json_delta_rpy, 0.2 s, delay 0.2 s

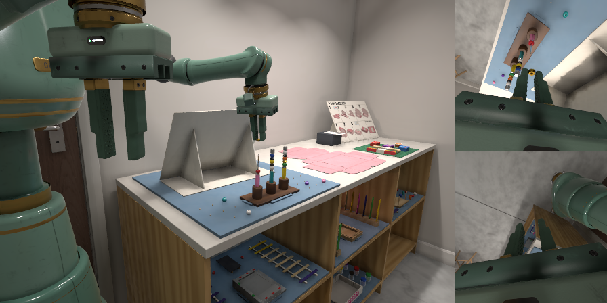R 417 -168 1080, 0 0 -100, -100 -8 0, 26. L 487 369 1007, 6 20 -98, -96 29 1, 13. Base. Camera 607 -412 1142, -26 94 -23, 96 27 0

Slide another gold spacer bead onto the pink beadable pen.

{"left": {"position": {"x": 1.1, "y": -4.5, "z": -5.9}, "grip": 0.09}}
